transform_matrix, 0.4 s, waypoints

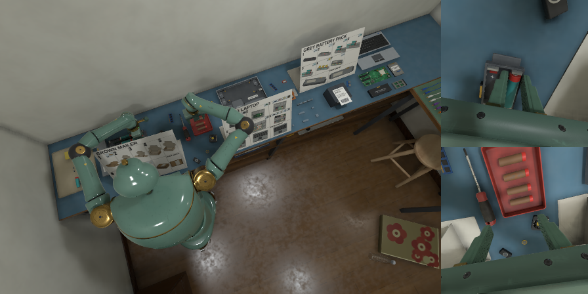R 465 -304 162, 0 0 -100, 0 -100 0, 73. L 545 54 25, -9 0 -100, -100 1 9, 22. Base. Camera -105 -274 1354, 29 -8 -95, -34 -94 -2
right matrix: 1.000 -0.001 0.001 0.465 -0.001 -1.000 0.000 -0.304 0.001 0.000 -1.000 0.162; gripper: 0.073
left matrix: -0.006 -0.996 -0.086 0.545 -1.000 0.006 0.004 0.054 -0.004 0.086 -0.996 0.025; gripper: 0.022
base: 0.000 0.000 0.000

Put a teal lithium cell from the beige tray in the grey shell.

right matrix: 1.000 -0.001 0.000 0.465 -0.001 -1.000 0.000 -0.304 0.000 0.000 -1.000 0.162
left matrix: -0.006 -1.000 -0.016 0.543 -1.000 0.006 -0.005 0.054 0.005 0.016 -1.000 0.022
